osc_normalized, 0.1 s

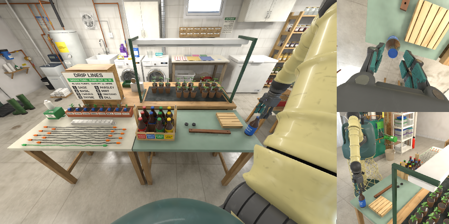R 389 -894 1012, 0 -1 -100, 88 -47 0, 50. Base. Camera 128 -45 1515, 70 -34 -62, -44 -90 0

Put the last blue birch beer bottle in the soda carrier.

[0.000, 0.000, 0.000, 0.000, 0.000, 0.000, 0.10, 0.000, 0.000, 0.000]
